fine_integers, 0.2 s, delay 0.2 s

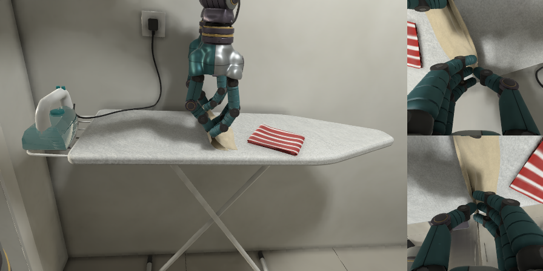R 513 517 952, 3 0 -100, 99 -16 3, 0, tips 0 -10 229, 37 6 232, 0 17 236, -37 6 232. L 522 723 955, 2 -1 -100, -92 38 -2, 0, tips 0 9 229, 37 -8 233, 0 -18 236, -37 -8 233. Camera 392 -200 1262, 12 89 -43, 99 -10 7
51292,51669,95243,23801,20190,282,0,0,-960,22910,3685,630,23206,0,1708,23580,-3685,602,23175,52181,72253,95545,-17363,26052,-273,0,0,936,22934,3685,-784,23318,0,-1767,23624,-3685,-774,23262

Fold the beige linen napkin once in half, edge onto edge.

48443,51819,92664,23800,20208,230,0,0,-268,22574,3685,624,23211,0,548,23161,-3685,583,23169,49315,72360,92657,-17378,26076,-271,9,0,569,22778,3685,-717,23272,0,-790,23232,-3685,-764,23267
